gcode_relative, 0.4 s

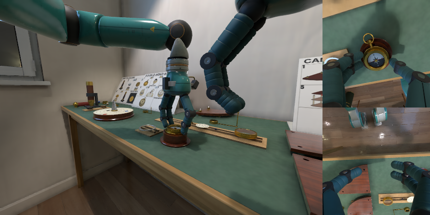R 317 19 132, 0 0 -100, 15 99 0, 57, tips 0 -38 136, 12 37 137, -12 37 137. L 468 199 47, 0 0 -100, -44 -90 0, 54, tips 0 36 145, 12 -35 146, -12 -36 146. Base. Camera 169 51 154, 82 54 -17, 55 -83 0

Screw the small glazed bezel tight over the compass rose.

T1 G91 G1 X0.0 Y0.0 Z0.0 A0.0 B0.0 C0.0 S56.9
T2 G91 G1 X0.0 Y0.0 Z0.0 A0.0 B0.0 C0.0 S41.4
T2 M100 (thumb) 0.0 -7.9 0.0
T2 M100 (index) 0.0 8.3 0.0
T2 M100 (middle) 0.0 6.9 0.0
